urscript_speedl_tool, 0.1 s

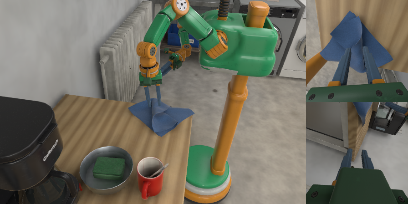R 37 609 1035, -66 26 -71, -5 -95 -30, 22. L 10 569 746, 13 99 0, -99 13 -2, 28. Camera 1516, 0 60 80, 100 -1 0

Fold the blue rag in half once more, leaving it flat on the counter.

speedl(in_tool([0.000, 0.000, 0.000, 0.00, 0.00, 0.00]), a=5) # right
rq_move(185) # right
speedl(in_tool([0.049, 0.053, 0.057, 0.58, 0.01, 0.24]), a=5) # left
rq_move(166) # left
